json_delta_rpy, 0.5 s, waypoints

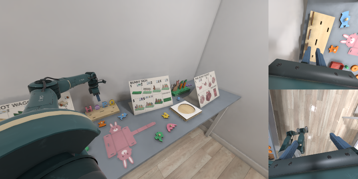R 274 -395 418, 0 0 -100, 0 -100 0, 110. L 361 690 146, 8 -3 -100, -36 -93 0, 18. Base. Head 41 30. Camera 97 60 591, 65 57 -50, 66 -75 0

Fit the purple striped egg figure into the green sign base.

{"right": {"position": {"x": 0.0, "y": 0.1, "z": -0.2}}, "left": {"position": {"x": -27.7, "y": 34.1, "z": -20.5}, "rotation": {"roll": 0.3, "pitch": 0.9, "yaw": -0.1}}, "base": {"forward": 0.2, "left": -0.7, "turn_left": 0.0}, "head": {"pan": -0.1, "tilt": 0.0}}
